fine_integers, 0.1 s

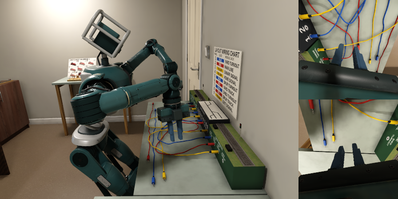R 372 -371 144, 9 -13 -99, 94 35 4, 22. L 399 142 130, 8 13 -99, -94 34 -3, 25. Base. Camera 324 -1049 508, -6 95 -30, 100 5 -5
37191,-37069,14430,17156,24523,-815,2152,39937,14169,13019,-17287,24508,884,2512,0,0,0

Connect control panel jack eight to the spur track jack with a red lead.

35630,-38366,13830,19111,23251,-1324,2152,38974,16539,12017,-19143,23084,1303,2212,16,1,3
